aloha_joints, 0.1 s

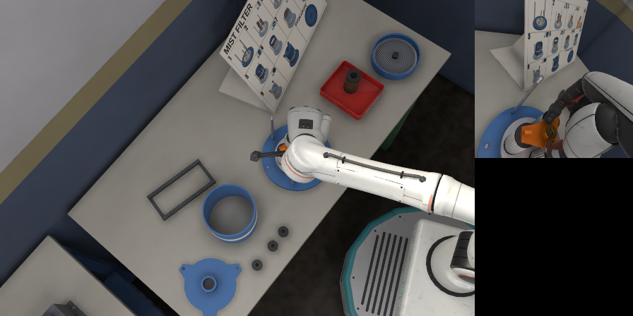R joints 6 4 102 -61 80 65, 574 -172 990, 0 0 -100, 18 -98 0, 11, tips 11 43 177, 32 88 178, 9 63 99, -14 58 88, -31 58 79. Torso joints 390. Camera 474 298 2308, 18 -27 -95, -95 -29 -9
[0.099, 0.076, 1.780, -1.068, 1.391, 1.132, 0.08, 0.011, 0.043, 0.177, 0.032, 0.088, 0.178, 0.009, 0.063, 0.099, -0.014, 0.058, 0.088, -0.031, 0.058, 0.079, 0.390]

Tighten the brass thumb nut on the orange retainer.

[0.099, 0.076, 1.781, -1.068, 1.391, 1.132, 0.00, 0.004, 0.053, 0.176, 0.039, 0.079, 0.177, 0.009, 0.063, 0.098, -0.014, 0.058, 0.087, -0.030, 0.058, 0.078, 0.390]
